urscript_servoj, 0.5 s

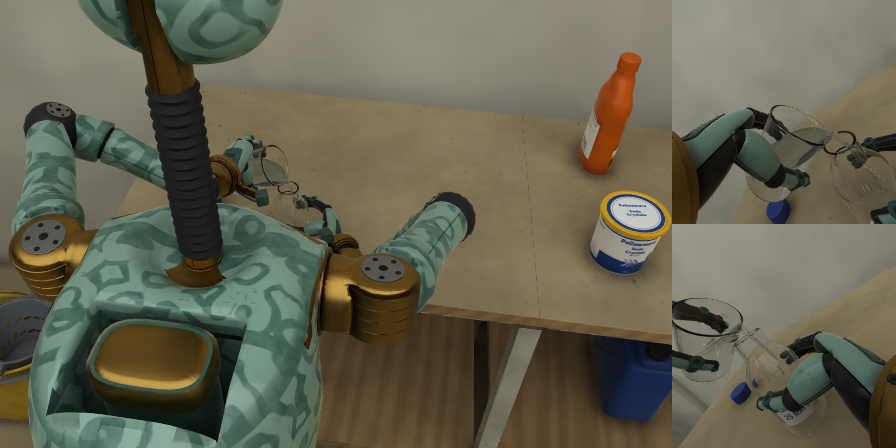R joints 78 23 39 92 -54 60 54, 452 -3 73, 25 95 -17, 97 -26 0, 61, tips 14 4 105, 19 77 105, 4 78 105. L joints 98 30 60 122 12 77 -54, 468 57 151, 47 -19 -86, -88 -10 -46, 59, tips 12 -5 104, 20 -76 105, 5 -76 105. Torso joints 743. Camera -389 -198 892, 71 10 -70, 15 -99 2
servoj([1.3611, 0.4037, 0.6732, 1.5986, -0.9431, 1.0433, 0.9448]) # right
rq_move(63) # right
set_thumb([0.014, 0.004, 0.105]) # right
set_index([0.019, 0.077, 0.105]) # right
set_middle([0.004, 0.078, 0.105]) # right
servoj([1.7177, 0.5231, 1.0476, 2.1277, 0.2180, 1.3353, -0.9398]) # left
rq_move(69) # left
set_thumb([0.012, -0.005, 0.104]) # left
set_index([0.020, -0.076, 0.105]) # left
set_middle([0.005, -0.076, 0.105]) # left
set_torso([0.743])

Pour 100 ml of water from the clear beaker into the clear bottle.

servoj([1.3600, 0.4044, 0.6706, 1.5959, -0.9428, 1.0401, 0.9453]) # right
rq_move(109) # right
set_thumb([0.016, 0.056, 0.087]) # right
set_index([0.018, 0.043, 0.099]) # right
set_middle([0.004, 0.058, 0.102]) # right
servoj([1.7409, 0.4864, 1.0400, 2.1245, 0.2504, 1.3743, -0.9772]) # left
rq_move(115) # left
set_thumb([0.014, -0.034, 0.100]) # left
set_index([0.019, -0.064, 0.105]) # left
set_middle([0.005, -0.061, 0.103]) # left
